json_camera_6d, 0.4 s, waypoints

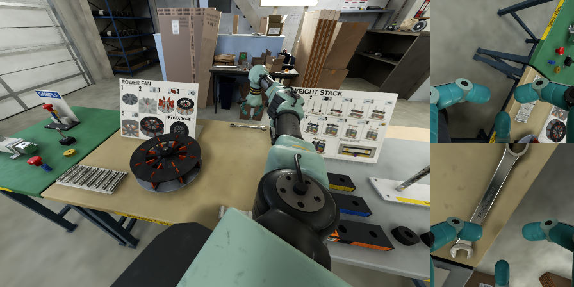R 208 -161 851, 1 68 73, 18 -72 67, 50, tips 0 -33 135, 28 17 136, -29 16 136. L -577 224 116, -33 31 89, -72 -69 -2, 30, tips 0 23 132, 20 -12 132, -20 -11 133. Base. Head -54 40. Camera 489, 0 -76 -65
{"right": {"position": [0.208, -0.161, 0.851], "rotation": [-0.983, -0.126, 0.130, 0.181, -0.722, 0.668], "gripper": 0.050, "thumb": [0.000, -0.033, 0.135], "index": [0.028, 0.017, 0.136], "middle": [-0.029, 0.016, 0.136]}, "left": {"position": [-0.577, 0.224, 0.116], "rotation": [-0.610, 0.652, -0.450, -0.722, -0.691, -0.022], "gripper": 0.030, "thumb": [0.000, 0.023, 0.132], "index": [0.020, -0.012, 0.132], "middle": [-0.020, -0.011, 0.133]}, "base": [0.000, 0.000, 0.000], "head": [-0.940, 0.704]}

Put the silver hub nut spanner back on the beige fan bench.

{"right": {"position": [0.214, -0.204, 0.856], "rotation": [-0.984, -0.127, 0.127, 0.177, -0.805, 0.567], "gripper": 0.076, "thumb": [0.000, -0.049, 0.146], "index": [0.041, 0.024, 0.145], "middle": [-0.041, 0.024, 0.145]}, "left": {"position": [-0.577, 0.224, 0.116], "rotation": [-0.610, 0.652, -0.449, -0.723, -0.691, -0.021], "gripper": 0.030, "thumb": [0.000, 0.024, 0.132], "index": [0.020, -0.012, 0.132], "middle": [-0.020, -0.011, 0.133]}, "base": [0.000, 0.000, -0.001], "head": [-0.940, 0.704]}
